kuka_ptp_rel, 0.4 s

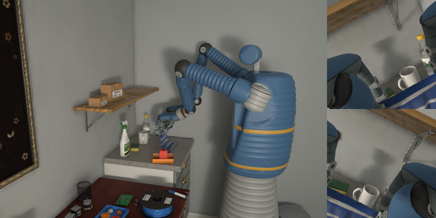R joints 131 16 -12 124 -27 53 9, 668 -374 1035, 34 13 -93, 94 0 34, 0, tips 27 66 199, 37 87 201, 7 81 200, -22 81 193. L joints 112 -13 47 100 42 65 -39, 667 -188 1028, 33 -12 -93, -94 1 -34, 0, tips 26 -65 198, 38 -85 201, 7 -80 200, -22 -81 194. Torso joints 409. Camera 128 1709 1637, 26 -94 -21, -96 -27 0

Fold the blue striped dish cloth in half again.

R: PTP_REL {A1 -2.96, A2 -0.11, A3 1.04, A4 -3.79, A5 0.26, A6 -0.84, A7 0.70}
L: PTP_REL {A1 -4.69, A2 1.98, A3 0.97, A4 -3.66, A5 -2.86, A6 0.19, A7 -3.59}
